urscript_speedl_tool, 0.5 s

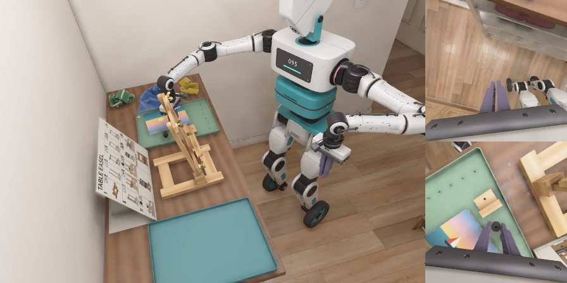R -276 981 1163, 0 100 0, -37 0 -93, 26. L 358 933 760, 0 100 0, -63 0 77, 6. Base. Camera 1042, -6 69 72, 100 9 0

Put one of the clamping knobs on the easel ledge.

speedl(in_tool([0.061, -0.025, -0.075, -0.02, -0.03, -0.45]), a=5) # right
rq_move(208) # right
speedl(in_tool([0.000, 0.000, 0.000, 0.00, 0.00, 0.00]), a=5) # left
rq_move(239) # left
set_base([0.000, 0.000, 0.000])
